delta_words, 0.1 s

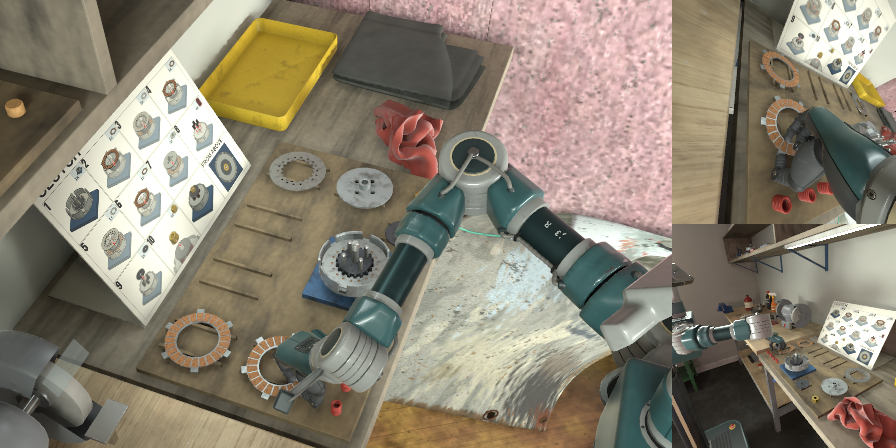R -56 1069 649, 0 100 0, -64 0 77, 11, tips 18 27 107, 18 63 107, 7 44 68, -10 40 61, -21 40 55. Base. Camera 1084, 0 73 68, 100 0 0

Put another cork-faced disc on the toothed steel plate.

R left 2 up 14 away 1 tipaway 0 close 11t500505497i501496498m500500497r500500498l500500498 B500500500
